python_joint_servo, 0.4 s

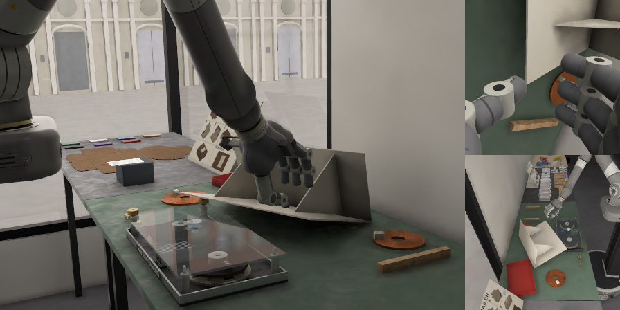R joints 56 46 45 127 -15 -9 -38, 612 -24 1007, 56 32 -77, 66 39 64, 32, tips 0 -29 176, 30 27 178, 0 26 178, -30 27 178. Torso joints 896. Base. Camera 143 -1006 1292, 33 93 -19, 94 -34 -4
arm.servo_j([0.980, 0.797, 0.790, 2.219, -0.270, -0.150, -0.659])
arm.gripper.move(0.032)
arm.move_thumb(0.000, -0.029, 0.176)
arm.move_index(0.030, 0.027, 0.178)
arm.move_middle(0.000, 0.026, 0.178)
arm.move_ring(-0.030, 0.027, 0.178)
torso.move(0.896)
base.move(0.000, 0.000, 0.000)

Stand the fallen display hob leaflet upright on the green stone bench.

arm.servo_j([0.908, 0.885, 0.705, 2.192, -0.259, -0.235, -0.666])
arm.move_middle(0.000, 0.027, 0.178)
